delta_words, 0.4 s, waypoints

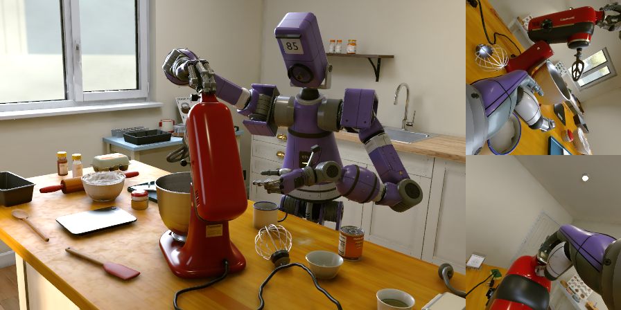R -62 124 1187, 31 72 -63, 23 -70 -68, 27, tips 15 26 124, 24 69 126, 6 69 126, -11 43 55. L 102 411 1428, -93 8 37, 35 -18 92, 40, tips 15 -9 124, 15 -85 126, 6 -43 75, -10 -40 66. Base. Camera 587, 1 23 97, 100 -3 0

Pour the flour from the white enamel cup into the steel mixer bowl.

R down 2 tipaway 0 close 14t503531488i497481494m500484495r500499501 L right 14 down 44 away 18 tipnear 13 cw 1 tipright 7 open 1t500500500i500500500m500500500r500500500 B500500499
